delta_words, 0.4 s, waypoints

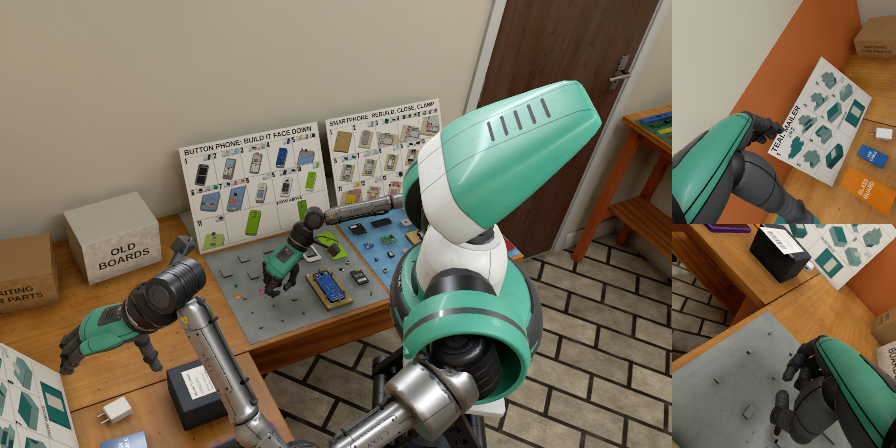R -14 1243 1171, -1 100 -2, -74 -2 -68, 4, tips 17 33 106, 18 61 108, 6 43 74, -10 41 66, -21 39 59. L -243 806 600, 0 100 0, 100 0 -9, 96, tips 15 12 123, 21 -106 124, 4 -106 125, -13 -107 122, -28 -104 102. Base. Camera 2098, 7 64 76, 99 -11 0

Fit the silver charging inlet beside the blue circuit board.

R left 18 down 10 near 16 tipaway 1 cw 15 tipleft 1 close 1t500499500i500500500m500500500r500500500l500500500 L right 0 B500500500
